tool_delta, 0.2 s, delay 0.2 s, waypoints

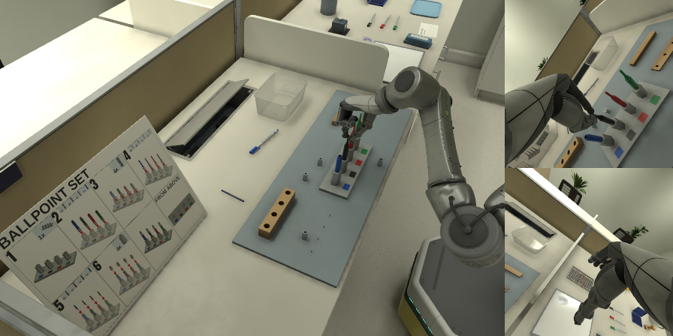R 478 447 1379, 0 100 0, -89 0 46, 104, tips 9 -10 133, 25 112 135, 7 113 135, -11 113 131. L 256 716 882, -20 98 -8, 67 8 -73, 0, tips 17 -39 134, 18 -58 136, 7 -47 73, -11 -45 65. Base. Camera 865, 0 69 73, 100 -1 0

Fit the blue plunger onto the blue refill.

R500500500500500500500 L500500500501499500505t499504500i499493500m500500502r500501502 B500500500
